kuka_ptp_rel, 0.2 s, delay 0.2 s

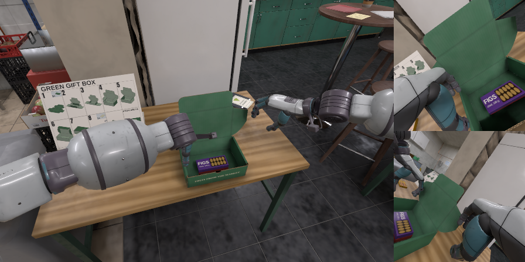R joints 70 70 -70 117 37 -24 39, 690 -238 975, 36 22 -91, 77 47 42, 56, tips 21 19 153, 30 96 155, 6 96 154. L joints 91 46 -93 116 35 -70 78, 674 99 908, 0 0 -100, -100 5 0, 72, tips 21 -12 153, 30 -104 155, 6 -104 155. Torso joints 508. Base. Camera 159 185 1505, 71 -20 -68, -28 -96 -1

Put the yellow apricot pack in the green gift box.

R: PTP_REL {A1 0.16, A2 0.13, A3 0.05, A4 0.12, A5 0.12, A6 0.00, A7 -0.04}
R: GRIP(57.0)
L: PTP_REL {A1 0.70, A2 4.44, A3 -0.13, A4 -0.38, A5 1.75, A6 3.65, A7 -3.53}
L: GRIP(72.4)
SET_torso({t1 -0.9})
